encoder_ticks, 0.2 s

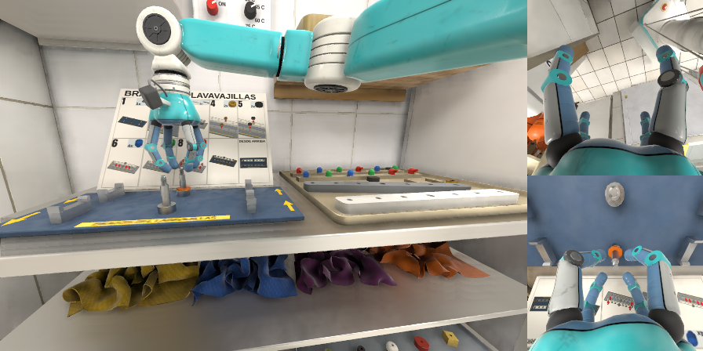R joints 95 37 -70 76 95 -96 42, 532 -112 74, 1 -1 -100, 96 29 0, 39, tips 0 -26 123, 26 0 123, 0 26 123, -26 0 123. L joints 80 100 -51 135 -62 95 -32, 295 340 127, 0 0 -100, 0 -100 0, 126, tips 0 73 123, 73 0 123, 0 -73 123, -73 0 123. Torso joints 358. Base. Head -34 12. Camera 154 -53 123, 81 -55 -20, -56 -83 0
3132,2466,1253,2909,3131,951,2524,39,0,-26,123,26,0,123,0,26,123,-26,0,123,2961,3189,1468,3589,1341,3127,1683,126,0,73,123,73,0,123,0,-73,123,-73,0,123,358,0,0,2048,1658,2180

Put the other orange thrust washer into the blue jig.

3162,2453,1239,2893,3135,899,2524,44,0,-29,123,29,0,123,0,29,123,-29,0,123,2961,3189,1469,3590,1342,3127,1684,126,0,73,123,73,0,123,0,-73,123,-73,0,123,358,0,0,2048,1658,2180
